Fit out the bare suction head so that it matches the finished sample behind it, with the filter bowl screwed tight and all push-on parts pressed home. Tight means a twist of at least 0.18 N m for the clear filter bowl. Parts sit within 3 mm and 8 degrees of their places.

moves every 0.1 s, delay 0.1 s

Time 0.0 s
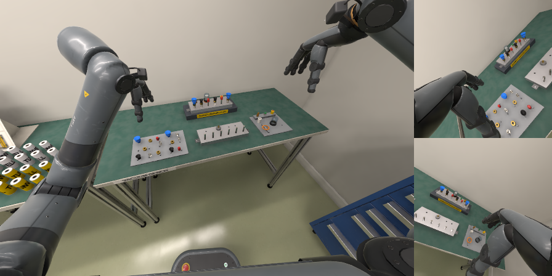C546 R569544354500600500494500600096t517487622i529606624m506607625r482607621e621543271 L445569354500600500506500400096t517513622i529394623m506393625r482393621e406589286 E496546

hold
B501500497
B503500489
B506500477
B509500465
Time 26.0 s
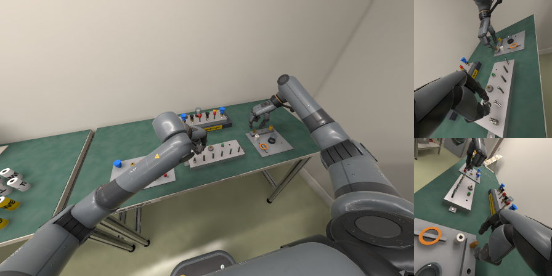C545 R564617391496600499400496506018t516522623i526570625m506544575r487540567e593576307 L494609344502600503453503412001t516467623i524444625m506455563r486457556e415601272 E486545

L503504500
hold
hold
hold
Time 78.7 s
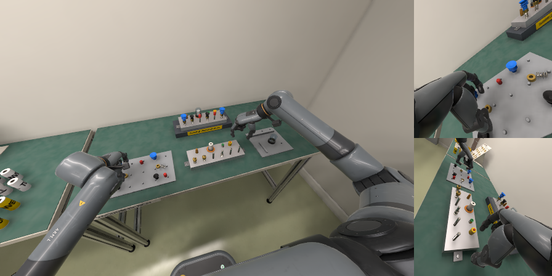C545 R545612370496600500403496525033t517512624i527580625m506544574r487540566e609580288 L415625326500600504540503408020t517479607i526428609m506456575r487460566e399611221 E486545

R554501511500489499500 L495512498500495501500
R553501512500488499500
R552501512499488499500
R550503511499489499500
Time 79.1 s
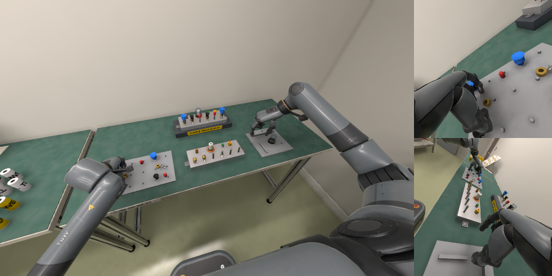C545 R568612375495600500400495507033t517513624i527580625m506544575r487540566e608577291 L413629325499600504546504411020t517479607i526428609m506456575r487460566e400611220 E486545

R541507509500492499500
R529510507500495499500
R516507504
hold
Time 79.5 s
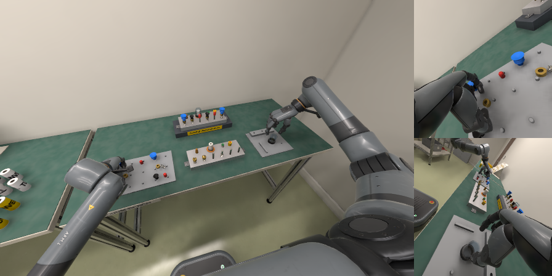C545 R584615378495600499400495497033t517513624i527580625m506544575r487540566e605575296 L413629325499600504546504411020t517479607i526428609m506456575r487460566e400611220 E486545

hold
hold
L500504500t500498500i500502500
L500508501t500496500i499505500
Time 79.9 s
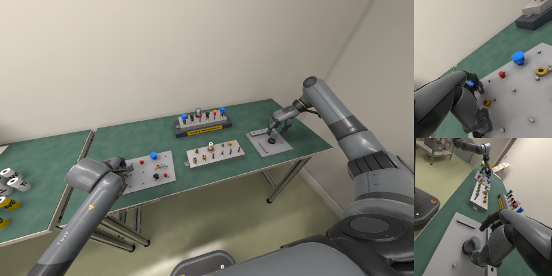C545 R584615378496600499400496497033t517513624i527580625m506544575r487540566e605575296 L413629326499600504545504411020t517479607i526428609m506456575r487460566e400611219 E486545

L501509501
L501507501t500497500i499505500
Lt500498500i499505500
Li499505500
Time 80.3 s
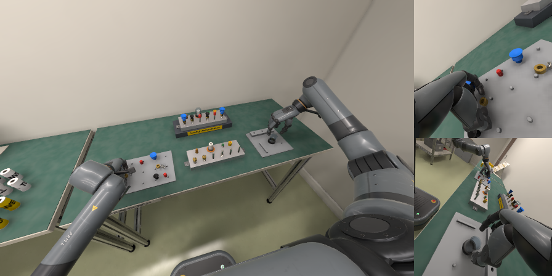C545 R584616378496600499400496497033t517513624i527580625m506544575r487540566e605575296 L413632326499600504545504411013t517475607i526434609m506456575r487460566e401612219 E486545

Lt500498500i500505500
Lt500497500i500505500
Lt500496500i500505500
L499499500t500496500i500505500
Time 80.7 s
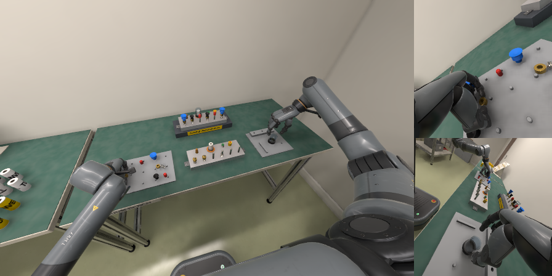C545 R584616378496600499400496497033t517513624i527580625m506544575r487540566e605575296 L413632326499600504545504411008t517472607i525440609m506456575r487460566e401612219 E486545

L499495500t500501500i500501500
L502489500500501500500t501499499i500502498m500500499r500500499
L514482504500504500500t501497498i500503497m500500497r500500497
L528480508500507500500i500503498
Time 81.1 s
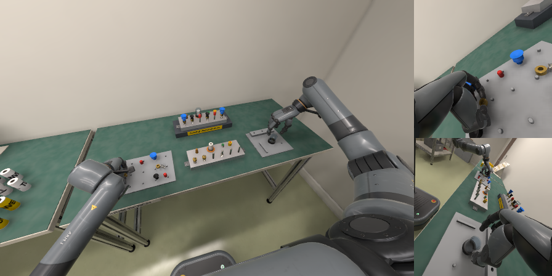C545 R584616378496600499400496497033t517513624i527580625m506544575r487540566e605575296 L414629326499600504544504410007t517472607i525442609m506456574r487460566e400612221 E486545

L541483510500510500500t500496499i500504499m500500497r500500497
L549488510500512500500m500500497r500500497
L553491512500513500500t500496499m500500497
L553493513500514500500i500505498m500500497r500500497
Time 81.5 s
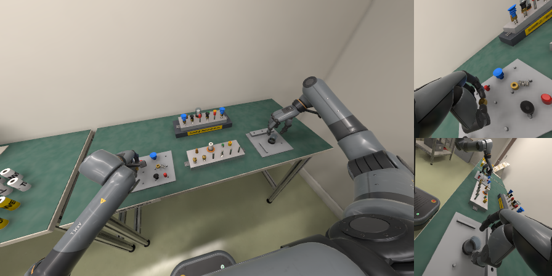C545 R584616378496600499400496497033t517513624i527580625m506544575r487540566e605575296 L432623330499600504530504405005t517470607i525442609m506456570r487459562e403613233 E486545

L553494513500514499500t501495499i499506498m500500497r500500497
L553494512500513499500m500500497e513499533
L555493512500513499500m500500497r500499498
L555493513500514499500
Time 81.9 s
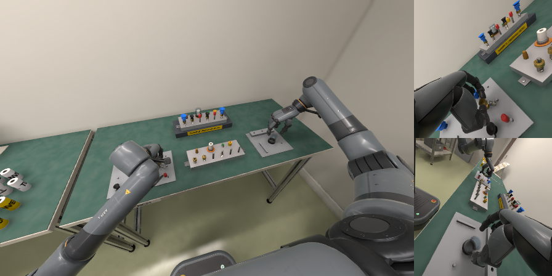C545 R584616378496600499400496497033t517513624i527580625m506544575r487540566e605575296 L455620336500600504511504401005t516470608i525443610m506456567r487459559e409613248 E486545

L555493513500514499500i500505497m500500497r500499498
L554493512500514500500
L553493511500514500500
L552493511500513499500
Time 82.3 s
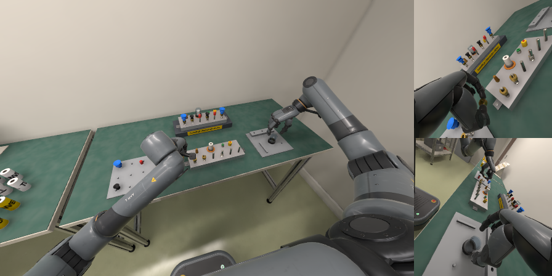C545 R584615378496600499400496497033t517513624i527580625m506544575r487540566e605575296 L479617341500600503490503401005t516470608i525443610m506456564r487458557e419611262 E486545

L553493513501513499500
L552495513501514499500e522486528
L550496512500513499500e514478531
L545497511500511499500e509474530
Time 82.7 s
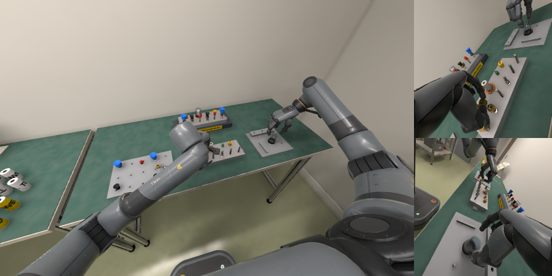C545 R584615378496600499400496497033t517513624i527580625m506544575r487540566e605575296 L502615347501600503470503405005t516470608i525443610m506456563r487458557e428604275 E486545

L534502508501508499500e505478523
L521508505501504499500e500485514
R500500499 L509507503e498492506
hold
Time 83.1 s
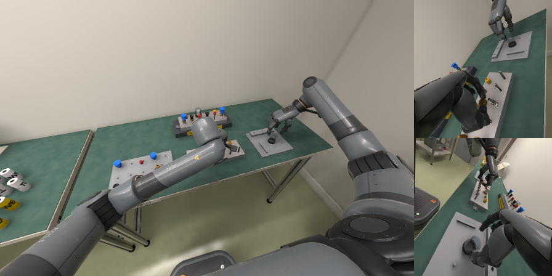C545 R584615378496600499400496497033t517513624i527580625m506544575r487540566e605575296 L515616350502600503461503408005t516470608i525443610m506456563r487458557e430597282 E486545

hold
hold
L500500500
L502501500503500502500
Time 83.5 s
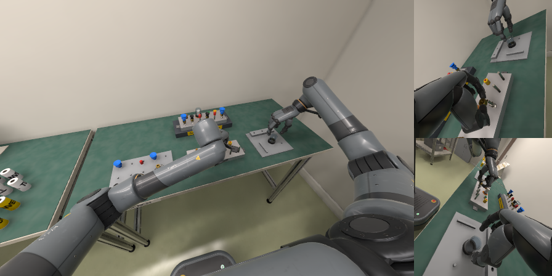C545 R584616378496600499400496497033t517513624i527580625m506544575r487540566e605575296 L515616350502600503461504408005t516470608i525443610m506456563r487458557e430597282 E486545

L505501499507500504500
L506501499508500504500
L504503499505500502500
L501505500502500501500
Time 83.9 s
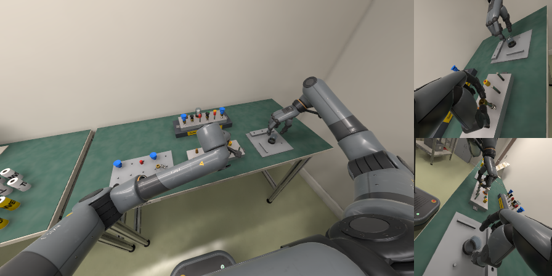C545 R584616378496600499400496497033t517513624i527580625m506544575r487540566e605575296 L517617350498599512461510409005t516470608i525443610m506456563r487458557e430597282 E486545

L500505500
hold
hold
hold
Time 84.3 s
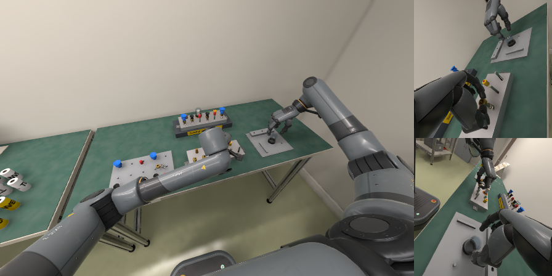C545 R584616378496600499400496497033t517513624i527580625m506544575r487540566e605575296 L517619350497599513461510409005t516470608i525443610m506456563r487458557e431598282 E486545

L499505499t501497499i500503498m500499500r500499500
L499510499t500499500i500501500m500499500r500499500
L499510500t500501500i500499500m500501500r500501500
L499506500t500502500i500499500m500501500r500501500
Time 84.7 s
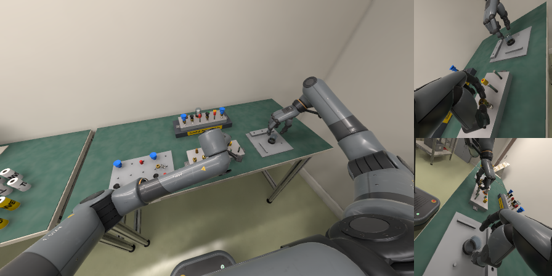C545 R584616378496600499400496497033t517513624i527580625m506544575r487540566e605575296 L517621350497599512461510409005t516470608i525442610m506455563r486458557e430599281 E486545

Lt500503500i500498500
L499499500t500504500i500497499
Lt500507500i501489499m500500504r500501503
L500499500t501505500i501490499m500500506r500501505
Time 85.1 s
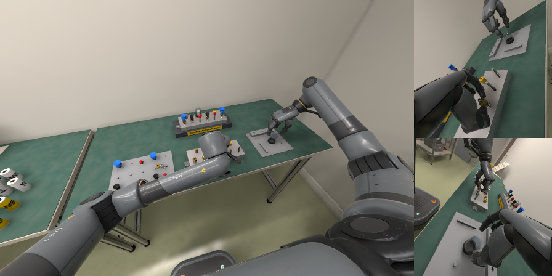C545 R584616378496600499400496497033t517513624i527580625m506544575r487540566e605575296 L516622350497599512461510409010t516474608i525439609m506456564r487459557e430599281 E486545

Lt501502500i501493500m500500506r500500507
Lt501499500m500500506r500501506
L500498500m500500506r500500505
L500489500i500501500
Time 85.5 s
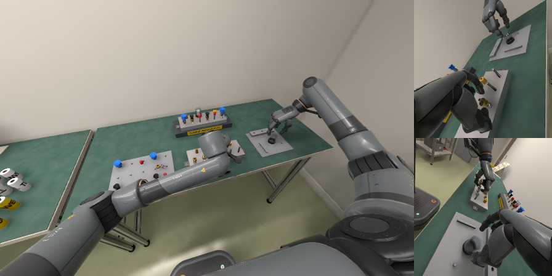C545 R584616378496600499400496497033t517513624i527580625m506544575r487540566e605575296 L516622350497599512461510409017t517477608i526430609m506457571r487460564e430599281 E486545

L501480500
L501476500r500500501
L501479500
L500487500
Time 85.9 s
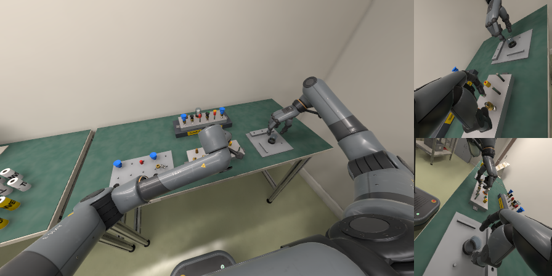C545 R584616378496600499400496497033t517513624i527580625m506544575r487540566e605575296 L517614350497599513461511409016t517476608i526431609m506457575r487460566e431596283 E486545

hold
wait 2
Lt500501501i500499502
Lt500506508i501491510
Lt499518515i501478516
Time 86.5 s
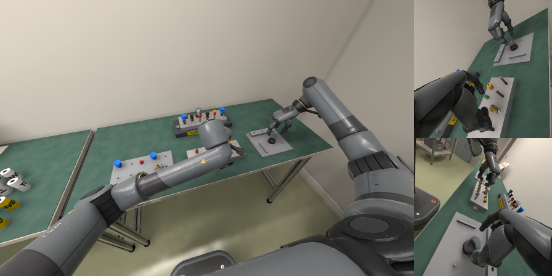C545 R584616378496600499400496497033t517513624i527580625m506544575r487540566e605575296 L517612350497599513461510409017t517477608i526431610m506457575r487460567e431596283 E486545

Lt500529514i503471513
Lt500530507i502476505
hold
Li501493498
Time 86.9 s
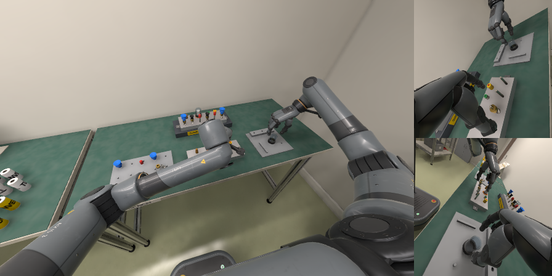C545 R584616378496600499400496497033t517513624i527580625m506544575r487540566e605575296 L517612350497599513461510409062t517507623i528400625m506457575r487460567e431596283 E486545

Lt500504499
hold
hold
R499507499t500501500i500498500 L488492495499499500500t500498501i499506502
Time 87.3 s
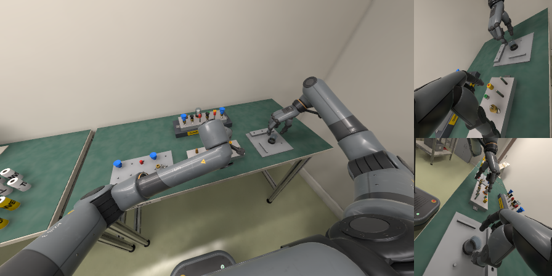C545 R584616378496600499400496497033t517513624i527580625m506544575r487540566e605575296 L517612350497599513461510409071t517513622i529394624m506457575r487460567e431596283 E486545

R498514499t500504500i500495500 L474487490499497499500t500492502i499512502e480500494
R498514499 L460492485499495499500t500489502i499515501
R499510499t500504500i500495500 L451500482498494499500t500490501i499511500
Rt500504500i500495500 L448506481497494499500t500488500i499508499
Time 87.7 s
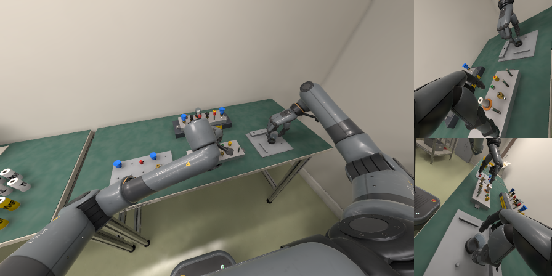C545 R584621378496600499400496497027t517516624i526575625m506544575r487540566e605577296 L502609345498599511467509406054t517503624i528410625m506457575r487460567e420598277 E486545

R500502500t500504500i500495500 L449508481497494499500t500489500i499510500
R500500500t500504500i500495500 L450510481498494499500t500489500i499511500
Rt500504500i500495500 L450510480498494499500t500488500i499511500
Rt500505500i500495500 L449510480497494499500t500490500i499511500e466502461
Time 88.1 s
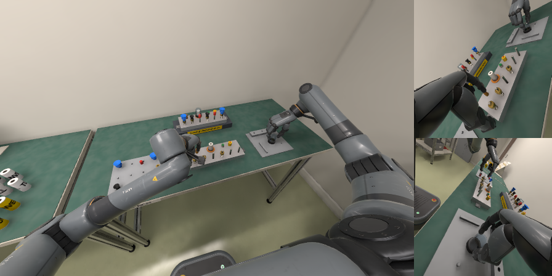C545 R584622378496600499400496497020t517520624i526569625m506544575r487540566e605578296 L480613336500600508475507403035t517490624i526421625m506457575r487460567e405603262 E486545

R500498500t500505500i500495500 L450510481497494499500t500491500i500505500e468499460
R500494500t500502499i500498499 L451511483497494499500t500492500i500506500e472497457
R498489499500499500500t500505499i499494499m500500499r500500499 L455513484498494499500t500501500i500502500e476496456
R486486496500495500500t501509498i499491497m500500497r500500497 L468518488499496499500t500500499i499508499m500500499r500500499
